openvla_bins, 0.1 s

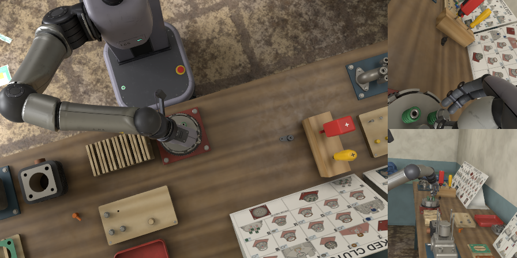R -19 20 1007, -1 11 99, 95 31 -3, 17, tips 13 24 104, 20 54 105, 5 55 105, -8 34 55. Base. Camera 1122, 0 -11 -99

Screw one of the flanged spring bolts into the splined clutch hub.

128 128 128 128 124 90 56 128 128 128 128 128 128 128 128 128 128 128 128 128 128 128
